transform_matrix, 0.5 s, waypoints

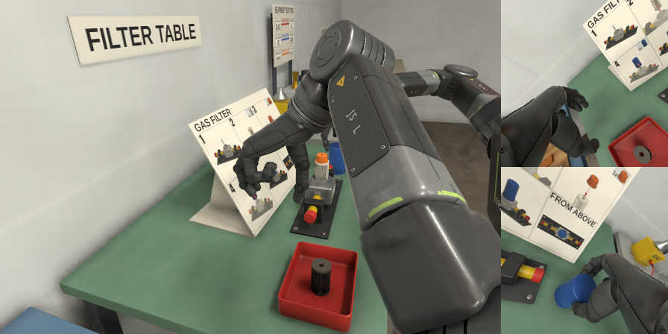R 454 -332 83, 0 0 -100, 97 -25 0, 46, tips 15 16 124, 24 77 125, 6 78 125, -10 40 62, -21 40 56. L 479 215 218, 0 0 -100, -100 9 0, 60, tips 15 -10 124, 24 -84 125, 7 -84 125, -10 -40 66, -21 -39 60. Base. Camera 337 622 459, 37 -83 -42, -92 -38 -5
right matrix: 0.253 0.968 0.001 0.454 0.968 -0.253 -0.001 -0.332 0.000 0.001 -1.000 0.083; gripper: 0.046; thumb: 0.015 0.016 0.124; index: 0.024 0.077 0.125; middle: 0.006 0.078 0.125; ring: -0.010 0.040 0.062; little: -0.021 0.040 0.056
left matrix: -0.088 -0.996 -0.003 0.479 -0.996 0.088 0.003 0.215 -0.002 0.003 -1.000 0.218; gripper: 0.060; thumb: 0.015 -0.010 0.124; index: 0.024 -0.084 0.125; middle: 0.007 -0.084 0.125; ring: -0.010 -0.040 0.066; little: -0.021 -0.039 0.060
base: 0.000 0.000 0.000

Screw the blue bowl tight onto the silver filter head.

right matrix: 0.239 0.971 -0.003 0.454 0.971 -0.239 0.001 -0.331 0.000 -0.003 -1.000 0.092; gripper: 0.032; thumb: 0.019 0.058 0.110; index: 0.022 0.055 0.120; middle: 0.005 0.056 0.118; ring: -0.010 0.040 0.058; little: -0.021 0.041 0.052
left matrix: -0.087 -0.996 -0.006 0.479 -0.996 0.087 -0.002 0.214 0.003 0.005 -1.000 0.218; ring: -0.010 -0.041 0.065; little: -0.021 -0.039 0.059
